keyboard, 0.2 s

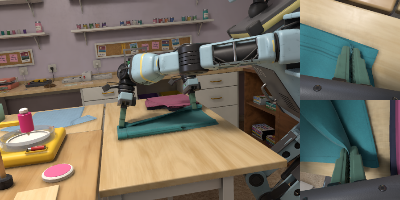R 176 312 1105, 6 91 -40, -14 40 90, 4. L -141 313 953, -20 92 -34, -23 29 93, 5. Base. Camera 1099, -2 23 97, 100 9 0

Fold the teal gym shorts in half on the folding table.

R> d1 f2 w2 L> f1
